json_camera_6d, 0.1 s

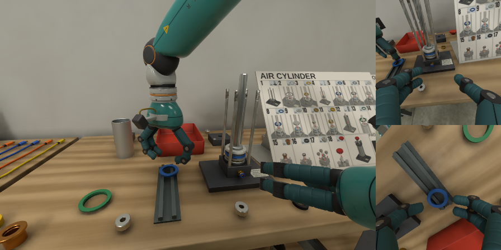R -53 87 360, 0 95 30, -89 -14 44, 49, tips 0 -34 131, 12 33 132, -12 32 132. L 163 85 226, -14 19 97, 98 16 11, 60, tips 0 39 145, 12 -38 146, -12 -38 146. Base. Head -9 17. Camera 238, 0 -96 -30
{"right": {"position": [-0.053, 0.087, 0.360], "rotation": [-0.459, 0.266, -0.848, -0.889, -0.138, 0.438], "gripper": 0.049, "thumb": [0.000, -0.034, 0.131], "index": [0.012, 0.033, 0.132], "middle": [-0.012, 0.032, 0.132]}, "left": {"position": [0.163, 0.085, 0.226], "rotation": [0.139, -0.967, 0.212, 0.980, 0.165, 0.110], "gripper": 0.060, "thumb": [0.000, 0.039, 0.145], "index": [0.012, -0.038, 0.146], "middle": [-0.012, -0.038, 0.146]}, "base": [0.000, 0.000, 0.000], "head": [-0.151, 0.300]}

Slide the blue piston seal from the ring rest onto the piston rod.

{"right": {"position": [-0.049, 0.065, 0.350], "rotation": [-0.439, 0.269, -0.857, -0.898, -0.133, 0.419], "gripper": 0.050, "thumb": [0.000, -0.034, 0.131], "index": [0.012, 0.032, 0.132], "middle": [-0.012, 0.032, 0.132]}, "left": {"position": [0.163, 0.085, 0.226], "rotation": [0.139, -0.967, 0.213, 0.980, 0.165, 0.110], "gripper": 0.060, "thumb": [0.000, 0.039, 0.145], "index": [0.012, -0.038, 0.147], "middle": [-0.012, -0.039, 0.146]}, "base": [0.000, 0.000, 0.000], "head": [-0.153, 0.300]}
